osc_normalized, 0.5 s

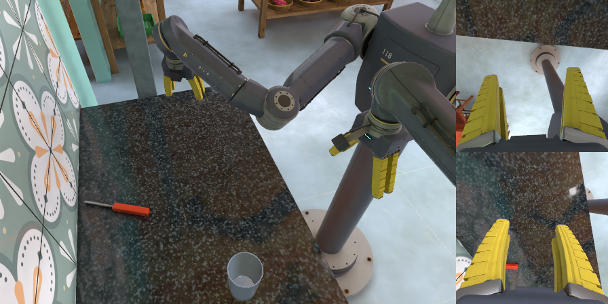R 610 -374 252, -15 -18 -97, -77 63 0, 82. L 406 186 334, 0 0 -100, 0 -100 0, 110. Camera 893 447 904, -32 -59 -74, -88 47 1

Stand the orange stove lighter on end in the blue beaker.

[0.497, 0.352, -0.283, -0.116, 0.073, 0.534, -0.36, 0.000, 0.000, 0.000, 0.000, 0.000, 0.000, -1.00]
